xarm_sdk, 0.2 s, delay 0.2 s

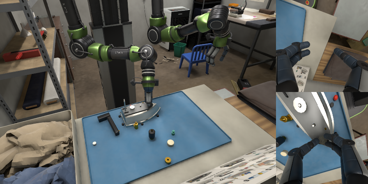R 380 41 879, 0 0 -100, -92 40 0, 11, tips 0 -15 143, 12 13 145, -12 14 145. L 380 422 1018, 0 0 -100, -20 98 0, 60, tips 0 39 137, 12 -38 138, -12 -38 138. Base. Camera 975 -219 1419, -76 26 -59, 36 93 -4
right.set_servo_cartesian([380.5, 40.7, 879.4, -180.0, 0.0, -113.5])
right.set_gripper_position(77)
right.move_thumb(0.0, -15.4, 143.4)
right.move_index(11.5, 12.8, 144.9)
right.move_middle(-11.5, 13.6, 145.3)
left.set_servo_cartesian([380.3, 421.7, 1018.3, -179.9, 0.0, -168.4])
left.set_gripper_position(403)
left.move_thumb(0.0, 39.1, 136.7)
left.move_index(11.5, -37.9, 138.0)
left.move_middle(-11.5, -37.9, 138.0)
base.move(0.0, 0.0, 0.0)

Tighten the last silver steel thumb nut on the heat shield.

right.set_servo_cartesian([379.0, 40.4, 879.8, -180.0, 0.1, -144.1])
right.set_gripper_position(0)
right.move_thumb(0.0, 4.7, 133.8)
right.move_index(11.5, -0.4, 139.8)
right.move_middle(-11.5, -0.3, 139.0)
left.set_servo_cartesian([380.3, 422.0, 1018.2, -179.9, -0.1, -168.4])
left.set_gripper_position(402)
left.move_thumb(0.0, 39.2, 136.8)
left.move_index(11.5, -37.3, 137.6)
left.move_middle(-11.5, -37.3, 137.7)
